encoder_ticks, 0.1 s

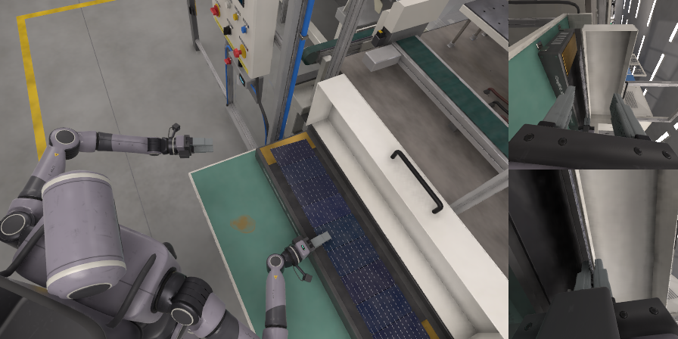R joints -30 57 6 115 -44 -59 12, 416 -570 123, 75 -66 0, 0 0 100, 7. L joints 88 21 -116 77 72 26 -81, 584 -49 180, 42 -91 -4, -16 -12 98, 56. Torso joints 437. Camera 12 -389 1186, 47 12 -88, 35 -94 5
1705,2698,2121,3354,1547,1373,2185,7,3047,2287,727,2925,2865,2342,1126,56,437

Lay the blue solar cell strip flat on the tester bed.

1700,2723,2130,3354,1620,1383,2164,9,3048,2287,727,2925,2865,2342,1127,56,437
